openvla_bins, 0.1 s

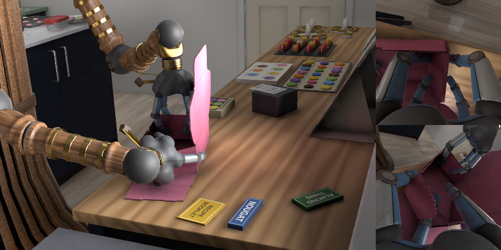R -59 85 1465, 15 -2 99, 99 1 -15, 155, tips 0 -79 179, 32 6 190, 1 96 181, -10 5 183. L -29 3 1648, 9 96 28, -57 -18 80, 67, tips 0 46 179, 45 0 179, 1 -41 179, -45 0 179. Base. Camera 1411, -5 -94 -34

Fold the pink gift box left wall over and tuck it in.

128 128 128 128 128 128 182 128 128 128 128 128 128 128 128 128 128 128 128 129 129 129 128 129 128 71 128 125 127 125 128 127 128 129 127 132 128 127 128 128 128
